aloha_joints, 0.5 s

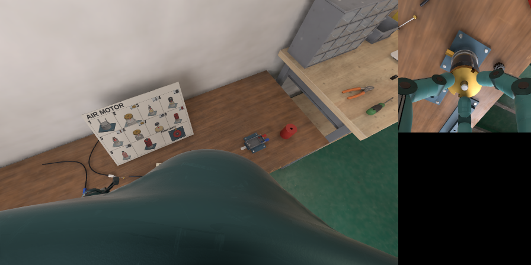R joints -102 6 112 -37 -99 -124, 74 349 124, -1 -1 -100, -84 -54 1, 34, tips 0 -24 151, 23 13 151, -22 13 151. Torso joints 725. Base. Camera 91 9 839, 44 6 -90, 14 -99 0
[-1.772, 0.104, 1.957, -0.645, -1.732, -2.158, 0.23, 0.000, -0.024, 0.151, 0.023, 0.013, 0.151, -0.022, 0.013, 0.151, 0.725, 0.000, 0.000, 0.000]

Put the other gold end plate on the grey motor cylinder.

[-1.773, 0.096, 1.931, -0.643, -1.704, -2.137, 0.13, 0.000, -0.016, 0.148, 0.010, 0.006, 0.145, -0.009, 0.006, 0.145, 0.725, 0.000, 0.000, 0.000]
